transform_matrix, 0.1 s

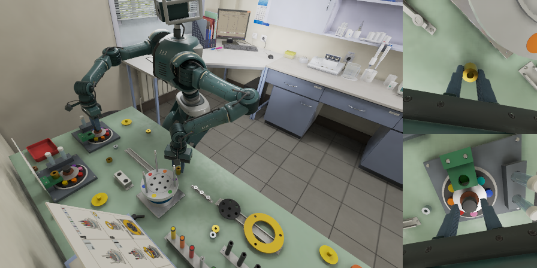R 504 100 84, 0 1 -100, 40 -92 0, 39. L 191 481 34, 0 1 -100, 81 -59 0, 25. Base. Camera 387 1051 739, -36 -69 -63, -91 41 7
right matrix: 0.918 0.396 0.003 0.504 0.396 -0.918 0.005 0.100 0.004 -0.004 -1.000 0.084; gripper: 0.039
left matrix: 0.585 0.811 0.000 0.191 0.811 -0.585 0.007 0.481 0.005 -0.004 -1.000 0.034; gripper: 0.025
base: 0.000 0.000 0.000

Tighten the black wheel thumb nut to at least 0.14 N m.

right matrix: 0.918 0.396 0.002 0.498 0.396 -0.918 0.006 0.084 0.004 -0.005 -1.000 0.110
left matrix: 0.585 0.811 0.001 0.192 0.811 -0.585 0.008 0.481 0.007 -0.003 -1.000 0.058; gripper: 0.017
